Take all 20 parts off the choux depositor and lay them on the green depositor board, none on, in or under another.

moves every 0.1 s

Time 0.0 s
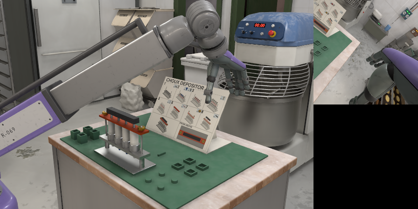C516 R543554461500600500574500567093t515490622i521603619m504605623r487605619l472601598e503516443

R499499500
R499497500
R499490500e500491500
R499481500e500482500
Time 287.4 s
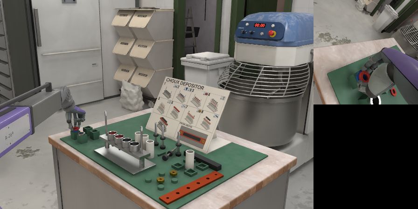C516 R400641626499600500532501595026t516528622i523567622m506570623r492530574l483531565e393589573

R500495499r500499496l501499496
R500491499r500499496l501499496
R500487499t499509497m500491497r500499496l500500497
R500485499i500499500r500499496l500500498
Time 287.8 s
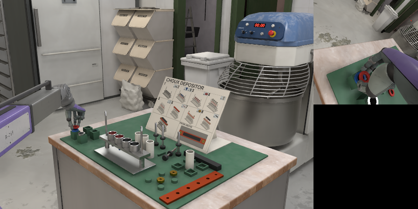C516 R400638626499600500532501595025t516528622i523567623m506570623r492529569l484530560e393587573

R500489499r500499496l500500498
hold
Rr500500496l500501498
hold
hold
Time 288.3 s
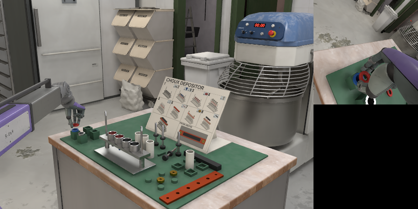C516 R399637626499600500532501595025t515528622i523567623m506570623r492528565l483531557e393585573

R510498496500503500500
R520498493500507500500t499509498r500501498
R534497490500512500500
R544497487500516499500
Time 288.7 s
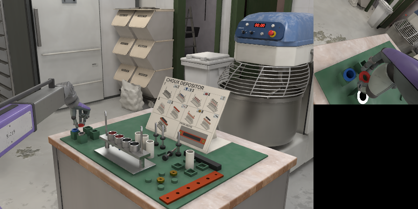C516 R409636623499600500542501591026t515528622i523567623m506570623r492529564l483531556e397585571

R553497485500519499500
R555497485500520499500
R548500486500518500500
R538506488500514500500
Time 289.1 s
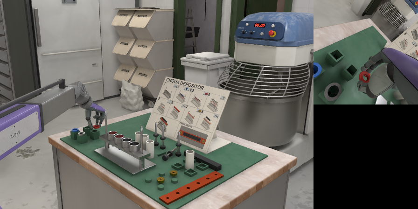C516 R428636618499600500563501577026t515528622i523567623m506570623r492529564l483531556e409585569

R526517491500510499500
R515527494500505499500
R507530496
R504527497500501500500
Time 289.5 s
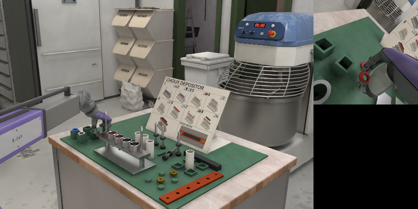C516 R434647616500600500569501573026t515528622i523567623m506570623r492529564l483531556e413593568

R501522497
R500516498
R500509498
hold
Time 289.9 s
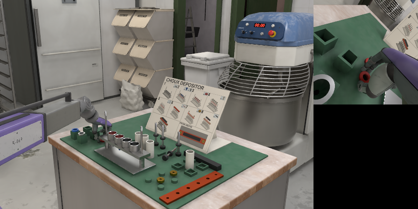C516 R434652615500600500569500572026t515528622i523567623m506570623r492529564l483531556e413599568

Rm500493498
R500500499
hold
Rt500505499m500496499
Rt501500500m500501500r500500501
Rt500499500i500501500r500500501
Rm500501500r500500499
Rt500498500i500502500m500501500r500500499
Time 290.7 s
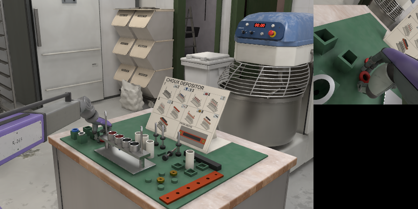C516 R434653615500600500569500572027t515527622i523568623m506571623r493529564l483531557e413599568

Ri500502500m500502500
Rt500495500i500504500m500505500
Rt500494500i500502500m500506500
Rt500493500
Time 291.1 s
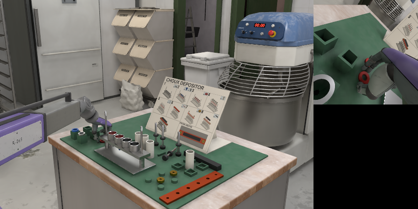C516 R434653615500600500569500572034t515524622i524571623m506575623r493529564l483531557e413599568

Rm500504500
Rt500496501m500503501
hold
R500495499i500503501m500501501r499502514l499501513
R500486499t500501500i500502500m501500500l499501514
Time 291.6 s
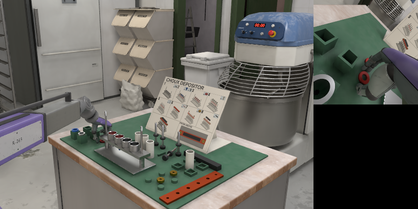C516 R434652615500600500569501572039t515520622i524572623m506577623r493529568l483531560e413599568

R499474497t500501500i500502500m500497500r499502510
R497463494501500499500l500501503
R491461487502501498500t500497500i500504500m500501500l500501501
R483464477503503497500t500493500i500507500m500506500
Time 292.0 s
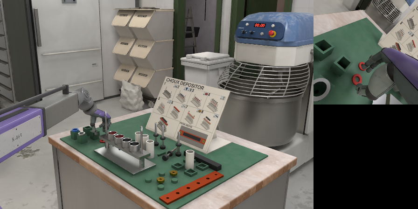C516 R433640613501600501569499572039t515521622i524574623m506575623r492531578l482532570e411589565

R475469468504504496500t500490500i500510500m500509500
R470471460505504495500t500489500i500511500m500511500
R475474457505504494500t500489500i500511500m500511500
R485477456505504494500t500491500i500509499m500509500
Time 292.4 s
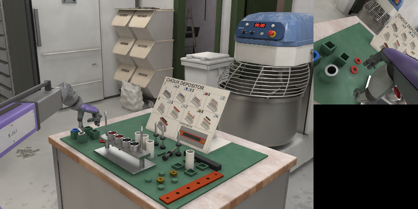C516 R423629600508599507573490568065t515508622i524588623m507587623r492531578l482532570e399582549

R501481455505503494500
R516486453505501495500
R528489453505500495500
R535490455505500494500
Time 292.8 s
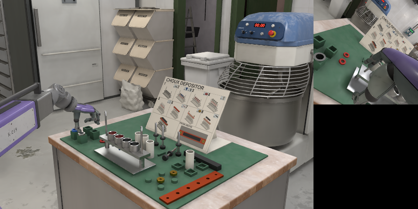C516 R427623582515598514573479565075t515503622i524593622m507592623r492531578l482532570e398580529

R541493462505501494500
R546497472504501495500
R549501482504500495500
R547503490504500495500
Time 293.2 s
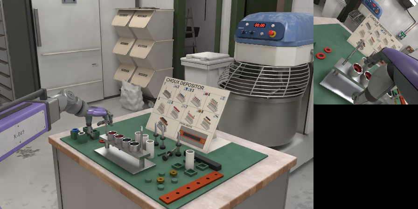C516 R445621571522595520571470563075t515503622i524593622m507592623r492531578l482532570e410582516

R539506495506500492500
R527509497509501489500
R514512498512501487500
R505513498514500485500
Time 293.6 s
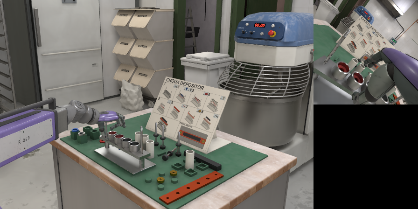C516 R457625570534589530567454559075t515503622i524593622m507593623r492531578l482532570e416590512

R501513499513500485500
R499512499512500487500
R499508500509500491500
R499504500505499495500
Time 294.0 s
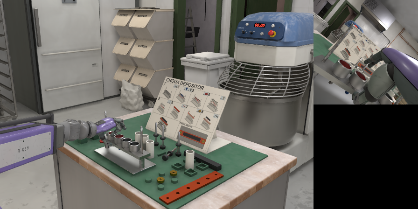C516 R457629570549576543557435550075t515503622i524593622m507593623r492531578l482532570e412603508

hold
hold
hold
R500501498503501497500
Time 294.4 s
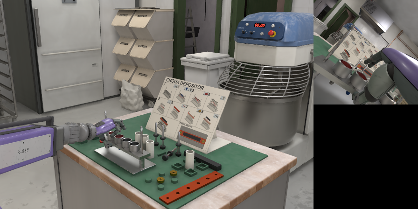C516 R457629570550575544556434550075t515503622i524593622m507593623r492531578l482532570e412604508

R499505497507501493500
R498508496510500489500
R498510496511500487500
R498510497512500487500
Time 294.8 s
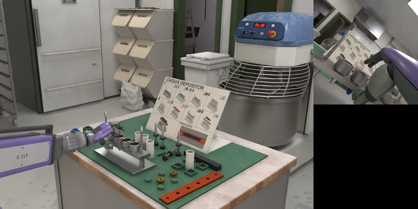C516 R457632570559562551547422541075t515503622i524593622m507593623r492531578l482532570e410614507

R498510497513500487500
R498510498513499487500
R498510498512500487500
R500511499512500487500
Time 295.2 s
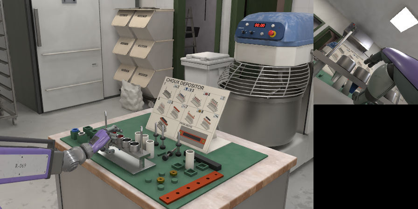C516 R456635569568541560531409527075t515503622i524593622m507593623r492531578l482532570e410629507

R500510499512500487500
R501509500511500488500
R502507500509500490500
R505504503506500494500
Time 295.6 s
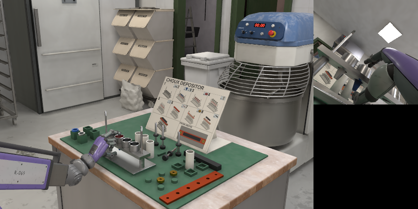C516 R457638570573520565515402513075t515503622i524593622m507593623r492531578l482532570e412642510

R508501506t500502500i500498501m500499500
R509499507t500503500i500499501
R508499506t500508500i500497501m500497500r500500498l501500499
R504498502501500498500t501512500i500495501m500495500r500499496l502499496
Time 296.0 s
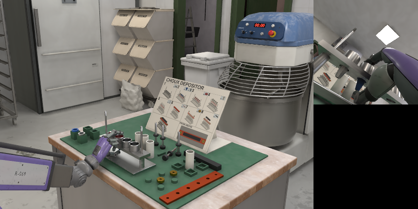C516 R460638572574517565513402511070t515506622i524591623m506591623r492531578l482532570e415644513

R500497499504500496500t500499500i500499501m500500499r499500500l500500501
R498497496505500495500t500498499i500497500m500498499r500500501
R498496496505500494500t500500499i500495500m500495500r500501502l500501503
R498496497505500495500t500507500i500496500
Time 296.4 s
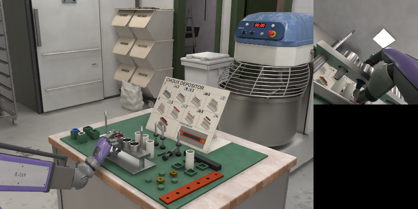C516 R459637572575509566507400506063t515509622i524586623m506587623r491531578l482532570e416647514

R498496498504500496500t500503500i500495500m500495500
R499497498t500502500i500495500m500495500
R500496498501500499500m500495500
R501495498t500502500
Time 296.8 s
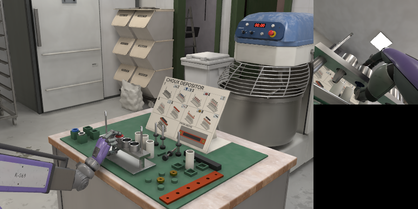C516 R459636571575504566503400503053t515513622i524580623m506580623r491532578l482532570e416648514

R501493499t500503500
R501493500t500502500i500498500m500498500
R501493500t500506499i500496500m500496499r500499497l501499498
R501494500t500511499i500494500m500494499r500499496l501499496
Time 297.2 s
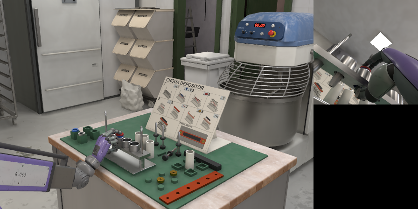C516 R459634572575504566503400502049t515514622i524579623m506578623r492531578l482532570e416646514

R502495500t500502500i500501500m500501500r499500500l500500501
R503496501r500500502
R503497501t500503500
R503498501t499504500
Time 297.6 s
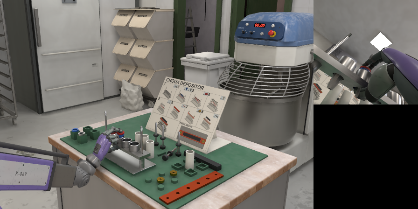C516 R460633572575504566503400502051t515513622i524580623m506579623r491531579l482532570e417646515

R503499501499500501500t499505500
R502499501497500503500r500500499
R502499501496500504500t500505499
R501500500496500504500t500505499i500499500m500499500
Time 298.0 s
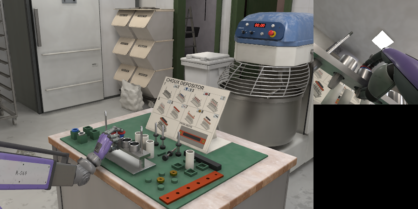C516 R461633573575508566506400506050t514515622i524580623m506580623r492531578l482532571e417644515

R502501500497500504500t500503499i500501500m500501500
R501501499498500503500
R500502499t501500500i500502500m500502500
R500502499t501499500i500502500m500502500
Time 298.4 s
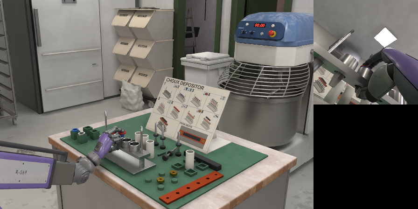C516 R461634573574513566510401509051t515516622i524582623m507582623r492531578l482532571e417642514

R501502499t501498500i500502500
R501502500t500495500i500503500m499503500
R502502500
hold
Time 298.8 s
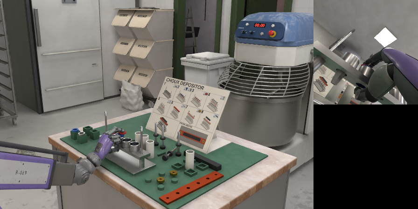C516 R461635574574513566510401509060t515512622i524586623m506587623r492531578l482532571e417643515

R502499500499500501500t500498500
R501498500499500502500
R501497500498500502500i500499500m500498500
R500496499498500502500i500498500
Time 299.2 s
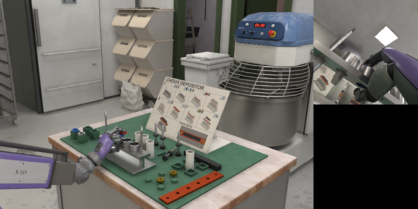C516 R461635574574515565512401510062t515510622i524587623m506587623r492531578l482532571e417642515

R500494499498500502500t500497500i500502500m501502500
R499495497498500503500t500493500i500506499m501506500
R497496496497500504500t500493500i500507499m500507500
R494496493493500508500
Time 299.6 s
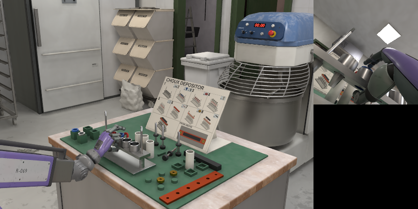C516 R461634573573520565516402513072t515504622i524591622m506591623r492531578l482532571e416638513

R491496491489500512500m500502500
R490495489487500514500
R491494490486500515500
R494492493486500515500
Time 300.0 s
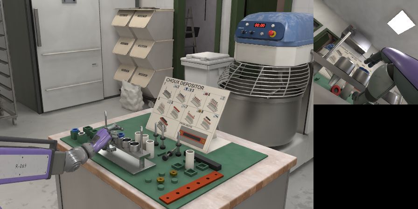C516 R457633570568543560532410528076t515503622i524593622m506593623r492531578l482532571e411626507

R498490496486500516500
R501490500486500515500
R503490502487500514500
R503493502492500509500
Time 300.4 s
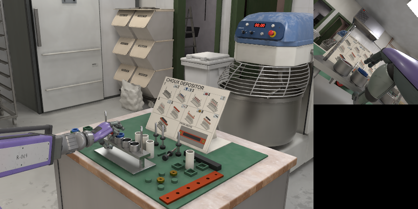C516 R457631570557566549550425544076t515502622i524593622m506593623r492531578l482532571e410611507

hold
hold
R500499499500500500500
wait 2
R501495499497500504500
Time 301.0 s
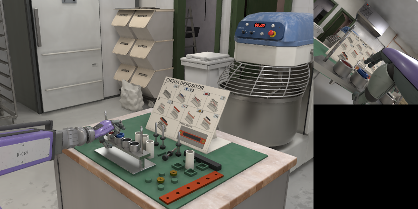C516 R457630570554570547552428546076t515502622i524593622m506593623r492531578l482532571e411608507

R501491499493500508500
R501488499490500512500
R501487499488500513500
R501486499487500514500
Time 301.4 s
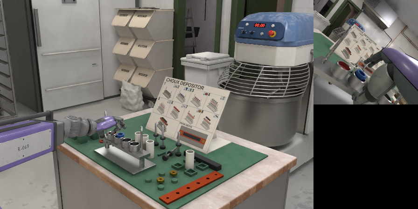C516 R457627570544581538561442554076t515502622i524593622m506593623r492531578l482532571e413598509

R500486500487500514500
R500488500488499513500
R500490499490499511500
R500493499494500507500
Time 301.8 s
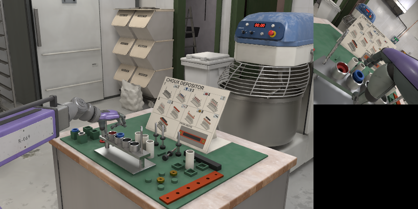C516 R457623569530592526569461561076t515502622i524593622m506593623r492531578l482532571e418585513

hold
hold
hold
R503501501500500501500t500503500i500495501m500497500
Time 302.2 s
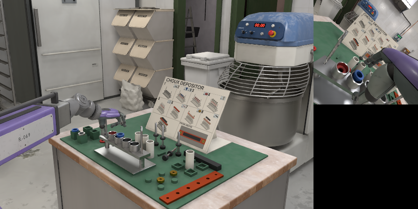C516 R456622569526594522571466562075t515503622i524593622m506593623r492531578l482532571e418584514

R506503504499499502500t500505500i500493501m500495500
R508505506498499503500t500504500
R508505506497500503500t500503500i500495500m500495500
R509504506496500504500t500503500m500495500
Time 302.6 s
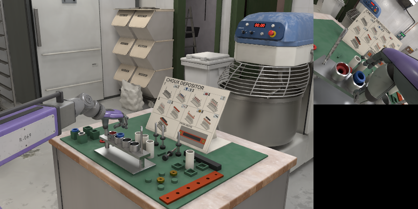C516 R459625572522596519571471564063t515507622i524585623m506587623r492531578l482532571e422584517

R509504506495500506500i500496500m500495500
R508504506492500509500t500503500m500496500
R507503505489500512500t500503500i500497500m500496500
R506503504487500514500t500504500i500498500
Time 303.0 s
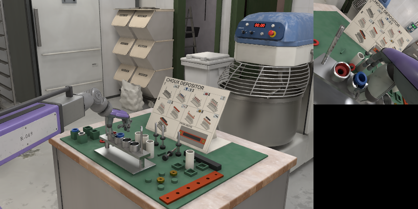C516 R462627574509599508574488566055t515511622i524581623m506581623r492531578l482532571e428581524

R505504503488500514500t500504500i500497500m500496500
R503505502490500511500t500504500i500497500
R502503501492500509500t500503500
R502502500494500506500t500501500m500498500
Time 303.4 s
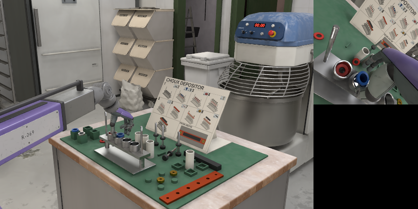C516 R462629575494600495575508566048t515515622i524578623m506578623r492531578l482532571e436577532

R503501500496500504500t500506499i500496500m500495499r500500498l501500498
R502500500498500502500t500512498i499493499m500492498r500499496l502499496
R501499500499500501500t500512498i499493499r500499496
R500500499500500501500t500507499i500498500m500498500r500499496l502499496
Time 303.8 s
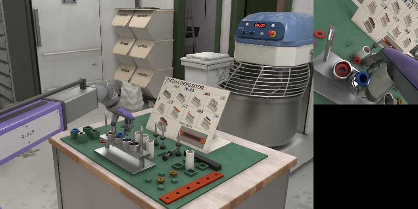C516 R463629575491599492574512566037t515519621i523572622m506571621r492530575l483531567e439576535

R500500499500500501500t501505499r500499496l501500497
R500500499499500501500r500499496
R500500499r500499496l500500498
R499499498r500500497l500500499
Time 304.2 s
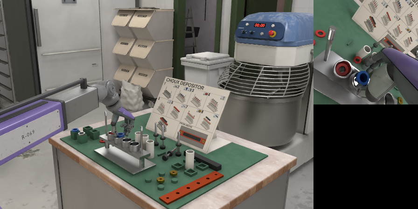C516 R462629575490599490574514566038t515520621i523573623m506572622r492529571l483531563e439576535

R498499497l500500501
R497499497t500503500
R498499497500500501500t500502500
R499499497t500505500i500497500m500497500r499500500
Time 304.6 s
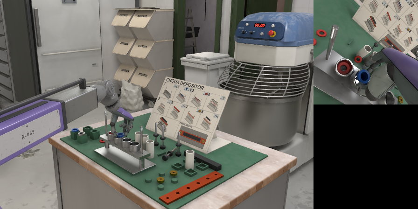C516 R461629574489599490574515566034t515523621i523573623m506571622r492530571l483531563e438576535

Rt500506500i500495500m500496500r500500499
Rt500504500i500496500r500500498l501501500
Rt500506499i500496499m500495499r500500498
R500497499t500508498i500495499m500494498
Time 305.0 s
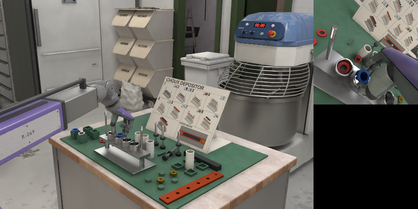C516 R461629574489599490574515566030t516524621i524569623m506569623r492530570l483531563e439576534

R500494499t500510498r500500498l501500500
R499491498t501511498i499495500m500494499r500500497l501500499
R499488498t501512497i499495499r500500496
R499483497t501513497i499493499m500492498l501500499
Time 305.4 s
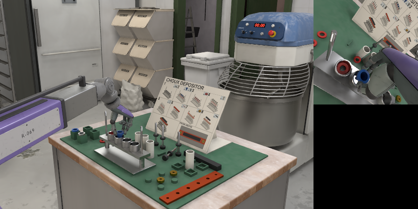C516 R461626574489599490574515566028t515526621i524569623m506569623r492530568l483531561e438574534

R499480497t501515496i499491498m499490497r500500496l501500499
R498480497t501516496l501500498
R498483498t502517495i499491499m500490497r499500496
R499488498
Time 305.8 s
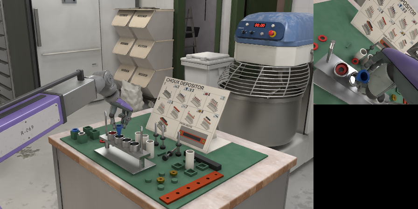C516 R460619573489599491574515566027t516526622i524568623m506568623r492530566l483531558e438568534

Ri499491498r499499497l500500499
hold
hold
R492498499
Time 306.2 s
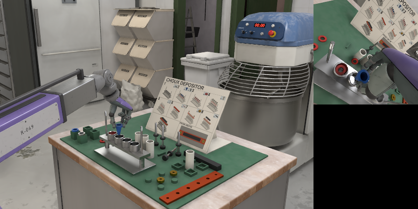C516 R460618573489599490574515566027t516525622i524568623m507568623r492529564l482531557e438567534

R483497498501500499500
R469495497502500497500
R459494497503500496500
R453494503504499496500
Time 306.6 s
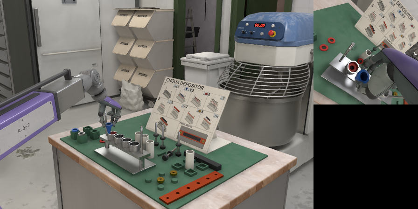C516 R447617573493600493574510566027t516525622i524568623m507568623r492529564l482531557e427566532

R454496510503497497500
R456499521502494499500
R459501530501491499500
R465503539501489500500
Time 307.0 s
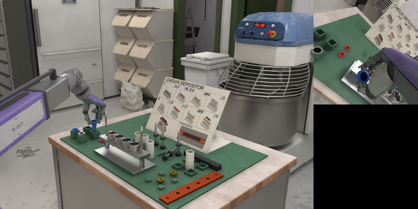C516 R431617583496600495568506573027t516525622i524568623m507568623r492529564l482531557e412567536

R470505544501487500500
R479508548500486501500
R488511550500485501500
R496513552500484501500
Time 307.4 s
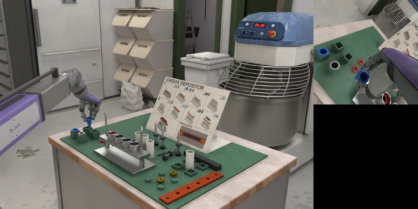C516 R424620600497600494555507583027t516525622i524568623m507567623r492529564l482531557e409569553

R499513552500484501500
R501513549500485501500
R501514543500487501500
R502517532500490501500
